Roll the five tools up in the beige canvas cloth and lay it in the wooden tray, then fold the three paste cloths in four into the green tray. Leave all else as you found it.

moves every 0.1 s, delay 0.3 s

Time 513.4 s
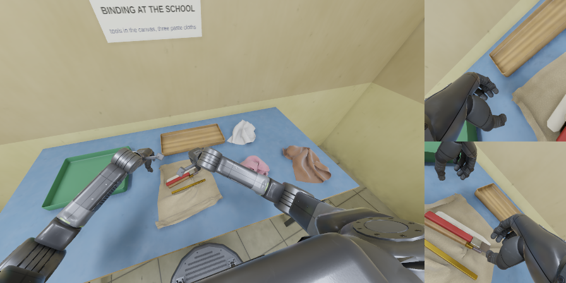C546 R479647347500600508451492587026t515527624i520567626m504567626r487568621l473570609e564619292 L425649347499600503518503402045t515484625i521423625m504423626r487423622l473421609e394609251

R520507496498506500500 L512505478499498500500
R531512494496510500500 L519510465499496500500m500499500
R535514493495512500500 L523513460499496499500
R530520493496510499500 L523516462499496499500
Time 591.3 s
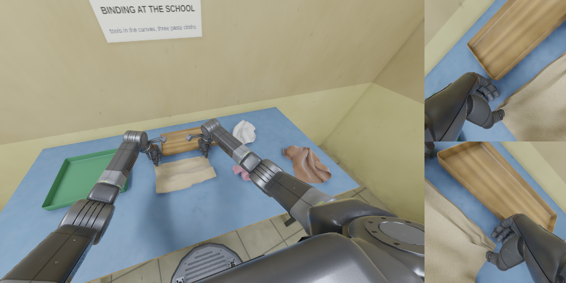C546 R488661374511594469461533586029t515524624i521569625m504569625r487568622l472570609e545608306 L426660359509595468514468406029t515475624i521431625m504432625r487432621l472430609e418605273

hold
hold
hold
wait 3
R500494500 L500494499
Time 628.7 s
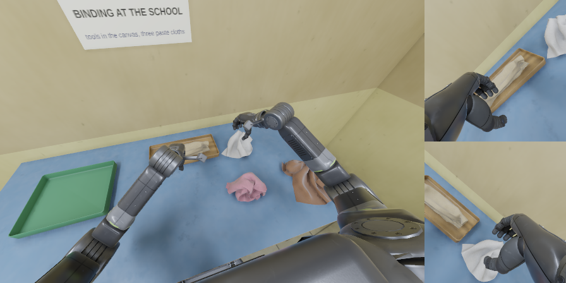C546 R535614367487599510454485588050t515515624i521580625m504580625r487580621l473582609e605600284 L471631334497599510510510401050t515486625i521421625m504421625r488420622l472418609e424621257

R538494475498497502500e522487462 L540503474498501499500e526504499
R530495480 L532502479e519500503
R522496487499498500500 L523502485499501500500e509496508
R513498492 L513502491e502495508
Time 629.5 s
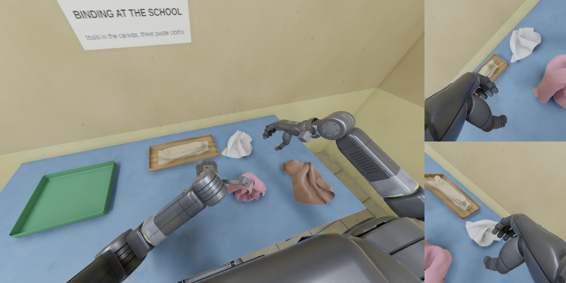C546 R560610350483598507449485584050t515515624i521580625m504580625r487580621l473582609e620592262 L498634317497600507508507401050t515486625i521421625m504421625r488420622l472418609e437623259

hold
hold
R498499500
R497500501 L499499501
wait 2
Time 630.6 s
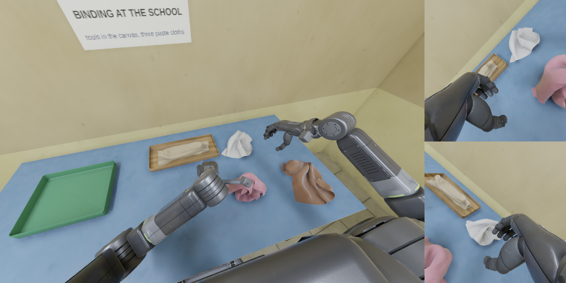C546 R560611351483598507448485584050t515515624i521580625m504580625r487580621l473582609e620592262 L498634317498600507508507401050t515486625i521421625m504421625r488420622l472418609e437623259

B453497500
B449497500
R499498498 B451497501
B462497501
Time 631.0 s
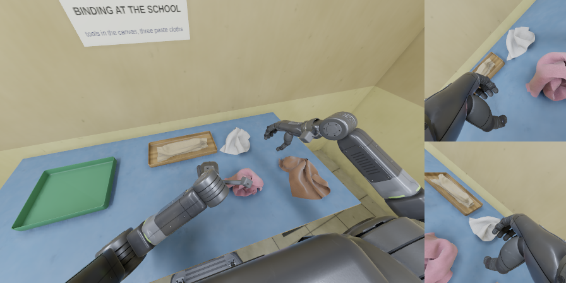C546 R561611349483598507448485584050t515515624i521580625m504580625r487580621l473582609e621592260 L499634316498600506508507401050t515486625i521421625m504421625r488420622l472418609e438623257

B476498500
hold
hold
hold
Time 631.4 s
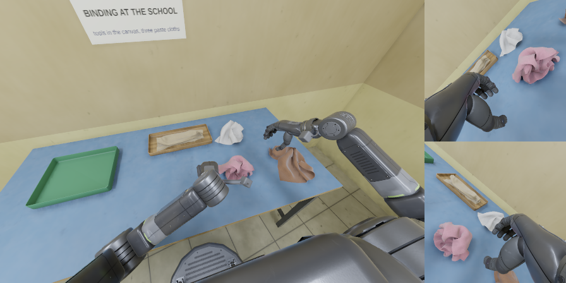C546 R560610351483598507448484584050t515515624i521580625m504580625r487580621l473582609e619592266 L498633318498600507507508401050t515486625i521421625m504421625r488420622l472418609e436623262

hold
hold
hold
hold
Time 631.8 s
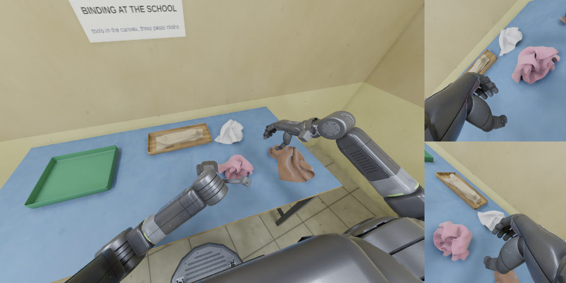C546 R561611350483598507449485584050t515515624i521580625m504580625r487580621l473582609e621591261 L498634317498600506508507401050t515486625i521421625m504421625r488420622l472418609e437623258

hold
hold
R495504499501501499500r500498500l500498500 L489495503501500499500
R491509497502503498500t500506500i500497500m500499500 L477491504501500497500
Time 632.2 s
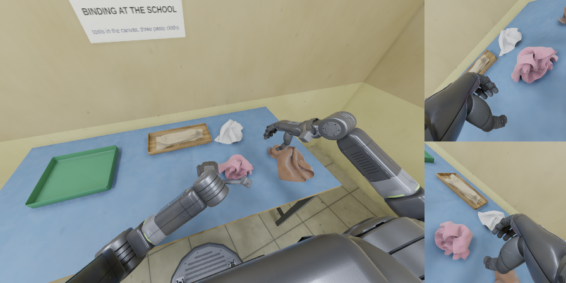C546 R560610351483598507449485584050t515515624i521580625m504580625r487580621l473582609e620592262 L498634317498600507508507401050t515486625i521421625m504421625r488420622l472418609e437623259

R486516494504504497500t500502500i500498500m500498500l500499500 L463486506502500496500
R483519494505505497500t500505500i500497500m500499500l500499500 L455483507502501495500
R482522493506505497500t501511498i499494499m500496499 L451481509503501494500
R482522493506506496500t500499500i500499500m500499500 L451481510502501494500e461494491
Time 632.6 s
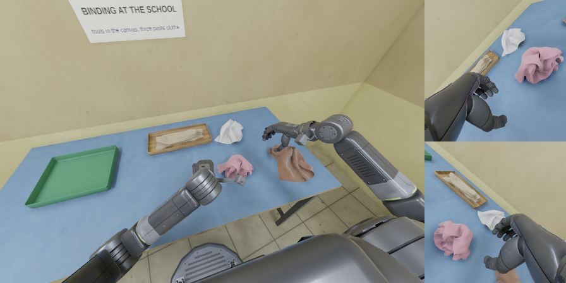C546 R559613350484598509450484585047t515517624i521578625m504579625r488578621l473580609e619593261 L493632318500600508508508401050t515486625i521421625m504421625r488420622l472418609e434623258

R482524492505506496500 L449482509502501494500e460492489
R483523492505505496500 L449483507503501494500e460492485
R485523493506505496500 L447486504503501493500
R486523494506505495500 L447488502502501492500
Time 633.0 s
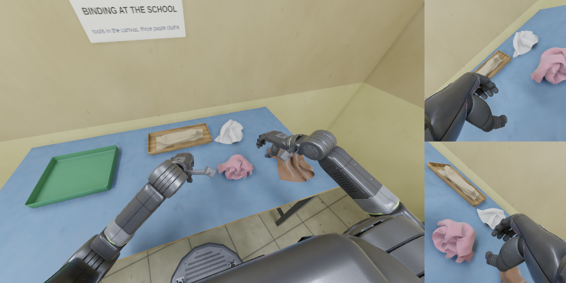C546 R553622348490598518456480587038t516522624i521575625m504577625r488578621l473579609e616600257 L475625322508599511507510401050t515486625i521421625m504421625r488420622l472418609e420622255

R488524496506505495500 L446491501502501491500
R491525497505505495500 L447494500502501491500
R493524497505505495500 L451495500502501492500
R494520497504504496500 L458496500502501494500
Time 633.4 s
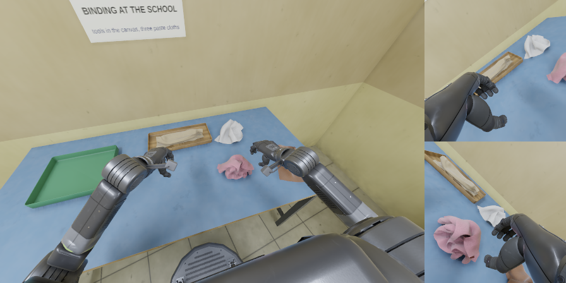C546 R547632346498596526461475589044t515517624i521576625m504577625r488578621l473579609e607612251 L453619324519597514507513401050t515486625i521421625m504421625r488420622l472418609e400618244

R496514498503503497500 L469497501501500495500
R498510499502502498500 L479497501501500497500
R499505500 L489498501
R500502501501500499500
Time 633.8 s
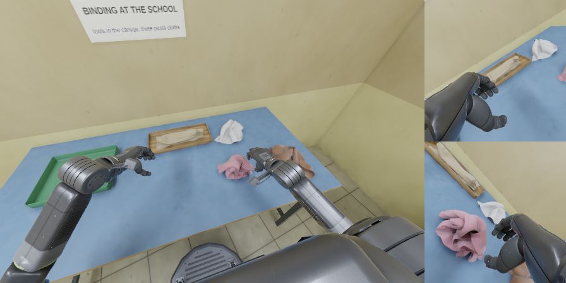C546 R546640345505595532465472589044t515517624i521576625m504577625r488578621l473579609e600619245 L437617324528594516507515401050t515486625i521421625m504421625r488420622l472418609e391614233

R500500501
hold
hold
hold
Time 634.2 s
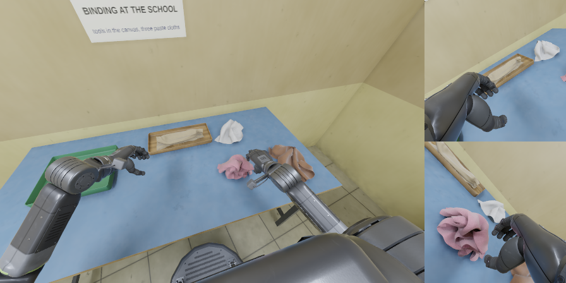C546 R545642345507594533465471589044t515517624i521576625m504577625r488578621l473579609e599620244 L434616325530594517507515401050t515486625i521421625m504421625r488420622l472418609e389613232

hold
R501499500 L500500500
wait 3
R498507501 L500500501
R497513502
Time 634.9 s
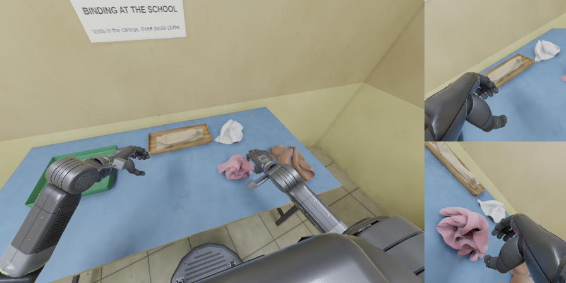C546 R546642345507594533465471589044t515517624i521576625m504577625r488578621l473579609e599619244 L434617325529594517507515401050t515486625i521421625m504421625r488420622l472418609e389613232

R497517502
R497516503
R497517502
R497516502
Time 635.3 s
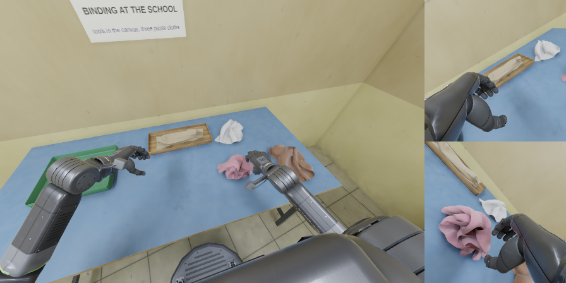C546 R545645345507594533465471589044t515517624i521576625m504577625r488578621l473579609e598620243 L434617325529594517507515401050t515486625i521421625m504421625r488420622l472418609e389613232

R498510501
hold
hold
hold
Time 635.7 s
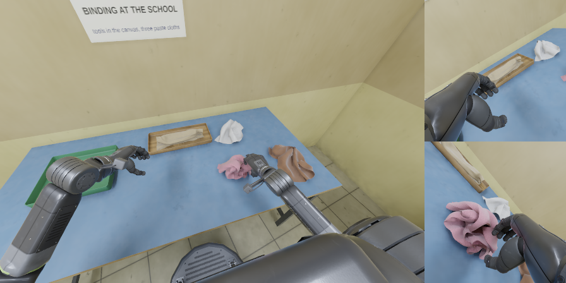C546 R544652346507594533465471589044t515517624i521576625m504577625r488578621l473579609e595622242 L434617325529594517507515401050t515486625i521421625m504421625r488420622l472418609e389613232

hold
Rt500504500i500495500m500496500r500495500l500496500
hold
Rt500504500m500495500l500496500
Rt500504500i500495500m500496500r500496500l500496500
Rm500496500r500496500l500496500
Rt500503500i500495500m500496500r500496500l500496500
